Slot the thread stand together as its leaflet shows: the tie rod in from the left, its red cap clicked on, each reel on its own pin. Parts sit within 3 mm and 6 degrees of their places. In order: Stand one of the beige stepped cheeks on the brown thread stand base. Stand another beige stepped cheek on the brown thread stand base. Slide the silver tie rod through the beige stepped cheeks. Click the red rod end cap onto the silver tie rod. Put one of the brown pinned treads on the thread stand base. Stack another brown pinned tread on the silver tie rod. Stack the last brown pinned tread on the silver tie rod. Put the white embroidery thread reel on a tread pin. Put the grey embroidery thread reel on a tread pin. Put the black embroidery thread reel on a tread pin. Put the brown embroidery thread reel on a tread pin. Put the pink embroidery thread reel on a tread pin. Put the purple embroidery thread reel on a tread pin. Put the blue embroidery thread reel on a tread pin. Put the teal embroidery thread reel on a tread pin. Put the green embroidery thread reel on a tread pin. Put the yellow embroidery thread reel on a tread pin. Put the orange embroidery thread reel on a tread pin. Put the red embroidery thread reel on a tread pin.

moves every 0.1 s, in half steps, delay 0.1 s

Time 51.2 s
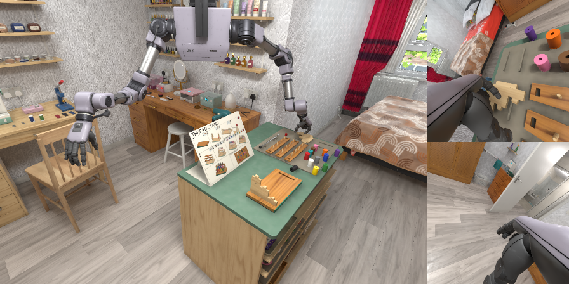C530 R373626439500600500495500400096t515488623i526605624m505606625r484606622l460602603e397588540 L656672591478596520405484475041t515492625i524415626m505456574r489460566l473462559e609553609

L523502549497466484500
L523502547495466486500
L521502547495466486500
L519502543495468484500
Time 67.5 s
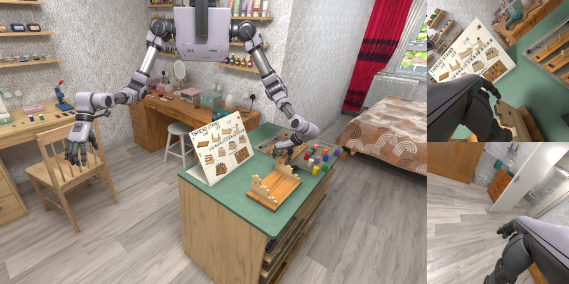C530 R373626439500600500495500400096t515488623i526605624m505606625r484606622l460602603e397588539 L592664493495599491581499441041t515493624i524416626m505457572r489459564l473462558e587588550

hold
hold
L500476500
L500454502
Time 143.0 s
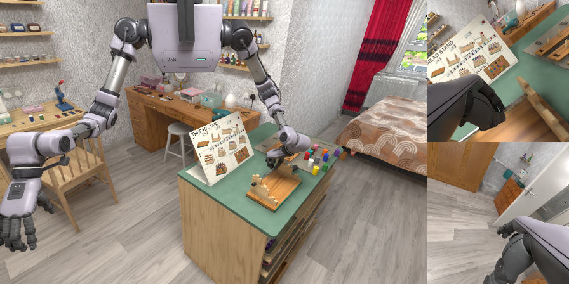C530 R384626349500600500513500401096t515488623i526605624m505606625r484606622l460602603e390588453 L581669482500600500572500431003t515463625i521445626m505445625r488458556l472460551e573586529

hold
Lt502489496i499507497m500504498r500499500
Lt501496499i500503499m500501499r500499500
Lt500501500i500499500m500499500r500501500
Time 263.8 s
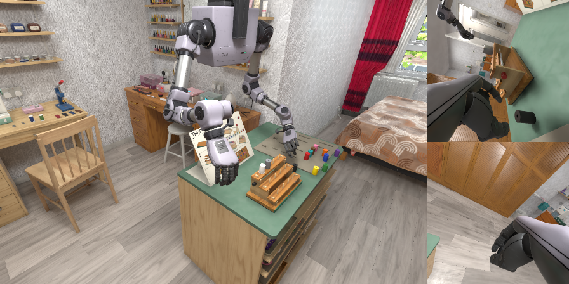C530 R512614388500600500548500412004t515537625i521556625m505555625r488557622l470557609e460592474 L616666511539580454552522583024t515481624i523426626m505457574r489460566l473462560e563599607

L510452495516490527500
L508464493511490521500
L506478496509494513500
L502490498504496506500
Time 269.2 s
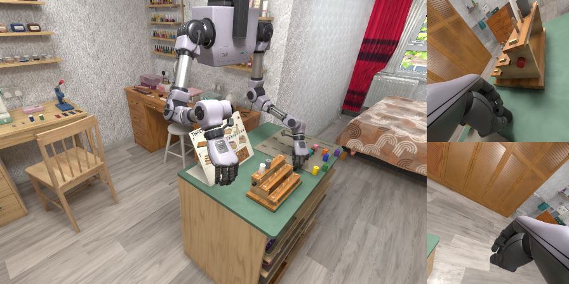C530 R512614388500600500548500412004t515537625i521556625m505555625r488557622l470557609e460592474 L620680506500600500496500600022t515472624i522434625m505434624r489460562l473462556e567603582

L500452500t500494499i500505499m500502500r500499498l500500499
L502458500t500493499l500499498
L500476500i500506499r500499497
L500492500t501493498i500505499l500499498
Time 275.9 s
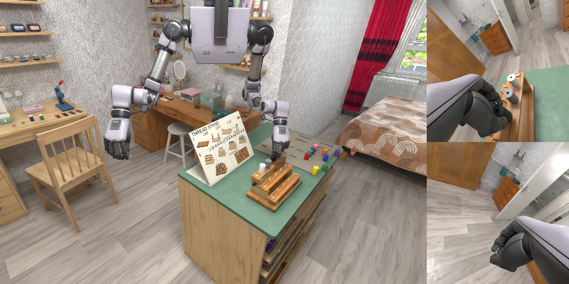C530 R420614420500600500498500400004t515537625i521556625m505555625r488557622l470557609e418592521 L577645477498600500507500600022t515472624i522435625m505435625r488459560l473461554e559601578

L500526502
L500522502
L500514500t500495499
Lt500496500
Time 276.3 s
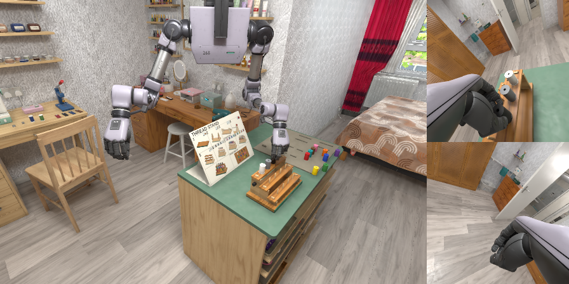C530 R420614420500600500498500400004t515537625i521556625m505555625r488557622l470557609e418592521 L577650477498600500507500600022t516472624i522435625m505435624r488459560l473461554e559601579

Lt500499500i500501500
Lt501500500i500499500m500499500
Lt500501500
Li500499500m500498500
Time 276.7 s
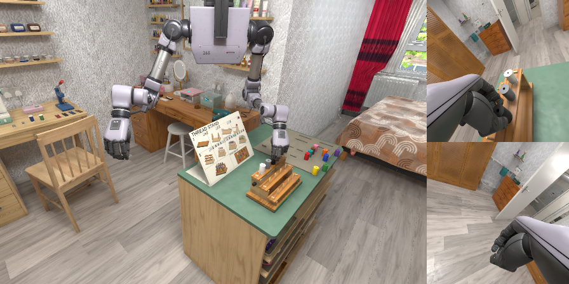C530 R420614420500600500498500400004t515537625i521556625m505555625r488557622l470557609e418592521 L577651477498600500507500600023t516472625i522434626m505435625r488459560l473461554e559601579

Lt500501500i500499500
Lt500503500i500497500m500497500
Lt500504500i500496500m500497500r500500501
Lr500501503l500501503
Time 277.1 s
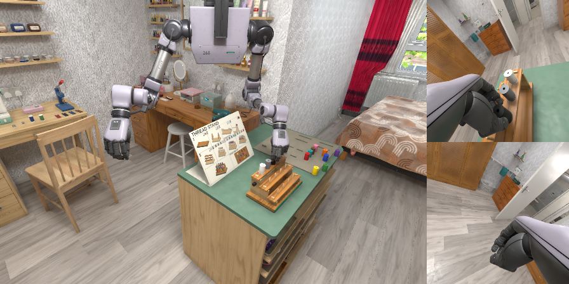C530 R420614420500600500498500400004t515537625i521556625m505555625r488557622l470557609e418592521 L577651477498600500507501600026t516474625i522432626m505432625r488459560l473461554e559601579

Lt499502500i500498500m500498501r500501505l500501504
hold
Lr500500503l500500502
hold
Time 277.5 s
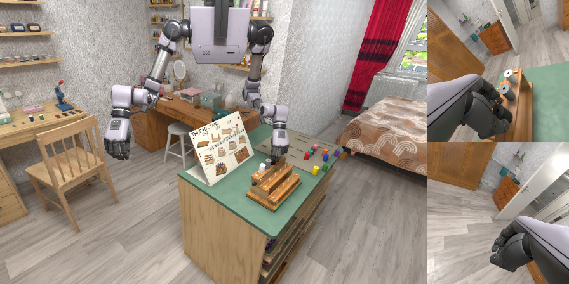C530 R420614420500600500498500400004t515537625i521556625m505555625r488557622l470557609e418592521 L577651477498600500507501600033t515477625i523429626m505429625r489460564l473462558e559601579

Ll500500501
hold
L500498500
L502480500500498500500
L506462504500496502500
L519464509500486502500
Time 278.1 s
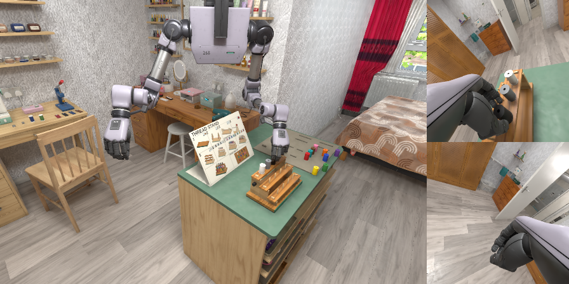C530 R420614420500600500498500400004t515537625i521556625m505555625r488557622l470557609e418592521 L577649477498600500506501600033t515477625i523429626m505429626r489460566l473462559e559601579

L537476518500474500500
L554492532502468500500
L567504544502464500500
L576516553502462498500
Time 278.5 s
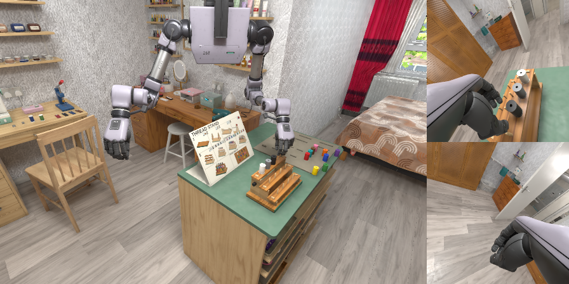C530 R419614420500600500498500400004t515537625i521556625m505555625r488557622l470557609e418592521 L585643481497600500489500599033t515477625i523429626m505429626r489460566l473462559e565600584

L578524559502464498500
L580528563504464498500
L582530565504464498500t500501500i500499500m500499500
L581532567504466498500t500502500
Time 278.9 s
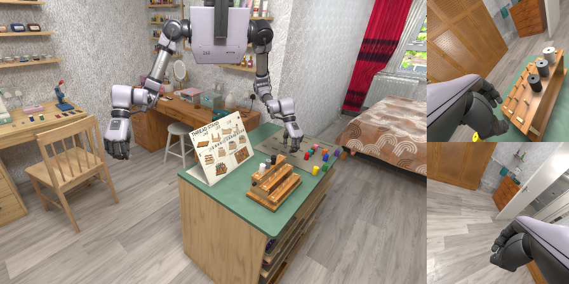C530 R420614420500600500498500400004t515537625i521556625m505555625r488557622l470557609e418592521 L602648494498600501463498593033t515477625i523429626m505429626r489460566l473462559e580594596

L579532567504468498500t500501500
L579532569504466498500t500502500i500498500m500498500
L579532569504466498500
L579530567502468498500
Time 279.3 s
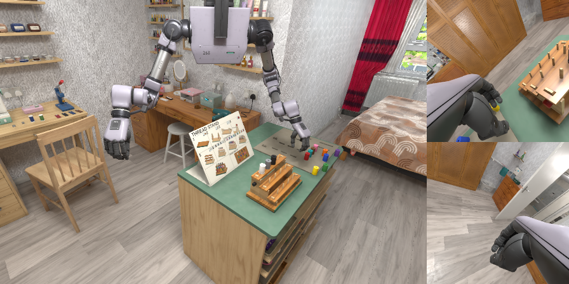C530 R420614420500600500498500400004t515537625i521556625m505555625r488557622l470557609e418592521 L620655509498600503440496580036t515479625i523427626m505428626r489460566l473462559e595583605

L581530571502468496500
L579528573502468496500
L575526571500468498500
L575524571500468498500
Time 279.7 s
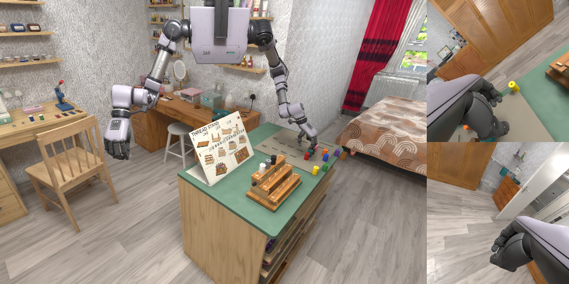C530 R420614420500600500498500400004t515537625i521556625m505555625r488557622l470557609e418592521 L637661524499600505423496563038t515480625i523426626m505426626r489460566l473462559e606573609

L575522573500466498500
L573522573498464498500
L571520571498464496500
L556520558496468496500
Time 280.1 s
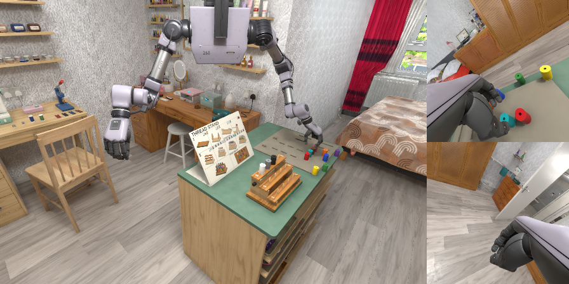C530 R420614420500600500498500400004t515537625i521556625m505555625r488557622l470557609e418592521 L654666540499600503409497542038t515480625i523426626m505426626r489460566l473462559e613567610

L541522543496472498500
L522530523496482498500
L507536508
L498526502
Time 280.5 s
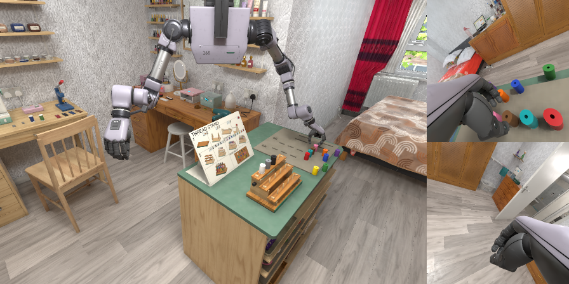C530 R420614420500600500498500400004t515537625i521556625m505555625r488557622l470557609e418592521 L663671549500600500403500523038t515480625i523426626m505426626r489460566l473462559e612568609

hold
hold
hold
L500514500
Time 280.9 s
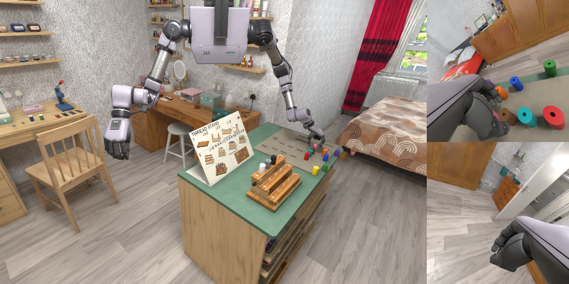C530 R420614420500600500498500400004t515537625i521556625m505555625r488557622l470557609e418592521 L663675549500600500403500522038t515480625i523426626m505426626r489460566l473462559e610571608

L500526502
L498528500
L500522500
L500514500
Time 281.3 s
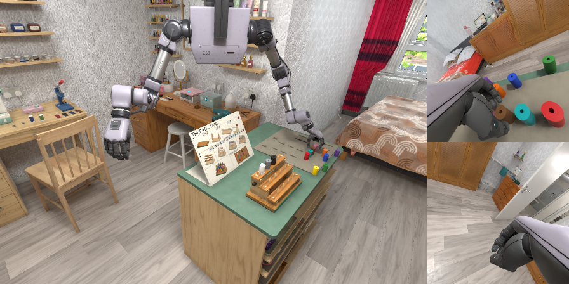C530 R420614420500600500498500400004t515537625i521556625m505555625r488557622l470557609e418592521 L663679550500600500403500523038t515480625i523426626m505426626r489460566l473462559e607575605

hold
hold
Lt500497500i500503500m500502500
Lt500494500i499506500m500506500
Lt500494500i499506500
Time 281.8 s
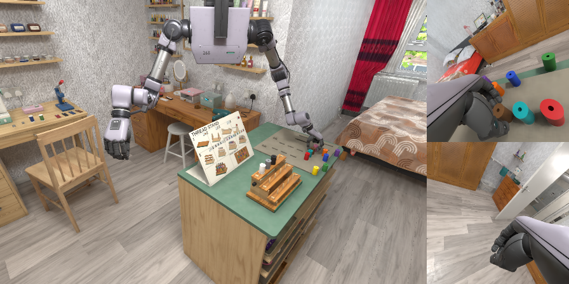C530 R420614420500600500498500400004t515537625i521556625m505555625r488557622l470557609e418592521 L663681550500600500403500523037t515479625i523427626m505427626r489460566l473462559e606577604

Lt500495500i499506500m500506500
Lt500497499i500503499m500502499
Lt500492498i500505499m500504499r500500499l500500499
Lt501490497i500505498m500505498r500500497l500500497
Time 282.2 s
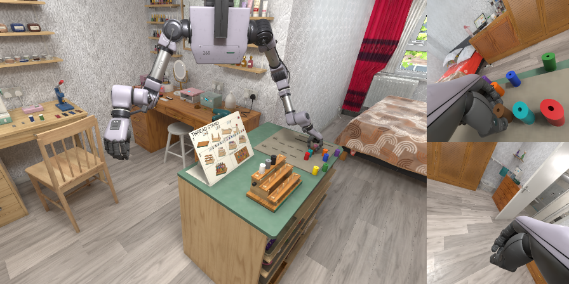C530 R420614420500600500498500400004t515537625i521556625m505555625r488557622l470557609e418592521 L663681550500600500403500523024t515473624i522434626m505434625r489460566l473462559e606577604

Lt501495499i500504499m500502499
L500498500r500500497l500500498
L500488500t501495499r500500497l500500498
L500476500t501494499m500502500l500500498
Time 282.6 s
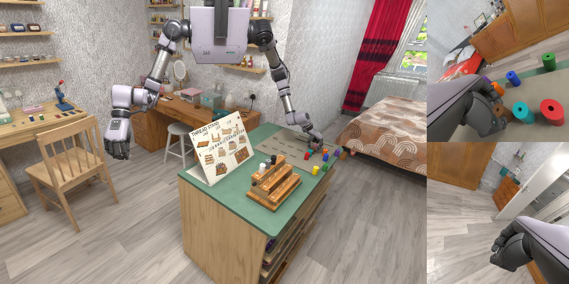C530 R420614420500600500498500400004t515537625i521556625m505555625r488557622l470557609e418592521 L663681550500600500403500523022t515471624i522434625m505435624r489460562l473462556e606577605

L500460500i500505499r500500497l500500498
L500450498r500499497l500499498
L502450500t500494499m500503499l500499498
L500460500t500493498
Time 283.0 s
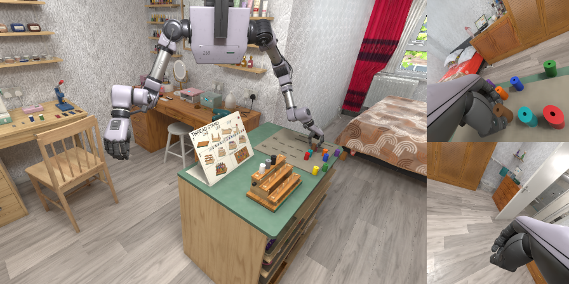C530 R420614420500600500498500400004t515537625i521556625m505555625r488557622l470557609e418592521 L663673550500600500403500522021t515471624i522434625m505435625r489460559l473462554e611569608

L500478500t500494498i500504499m500502499r500499499l500499499
Lt501495499
Lr500499500
L500500500t501494499
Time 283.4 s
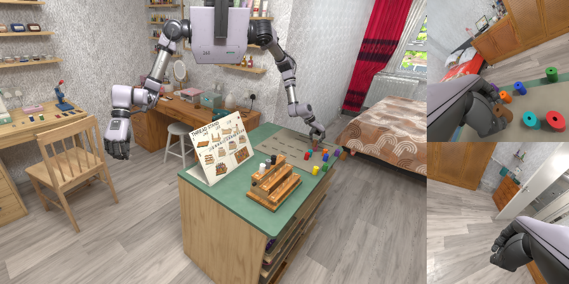C530 R420614420500600500498500400004t515537625i521556625m505555625r488557622l470557609e418592521 L663667549500600500403500522021t515471624i522435625m505435625r488458557l472461552e615563610

L498498496
L485490483502506500500
L472482468502514500500
L455474449502520500500
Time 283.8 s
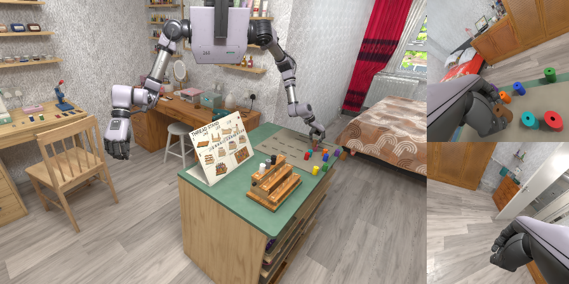C530 R420614420500600500498500400004t515537625i521556625m505555625r488557622l470557609e418592521 L662666548500600500403500524021t515472624i522435625m505436625r488458557l472461552e616563610

L440470436504526500500t501495499r500500501l500500501
L429472431504528500500
L425474431502528502500i500503500m500501500
L421474433500528502500
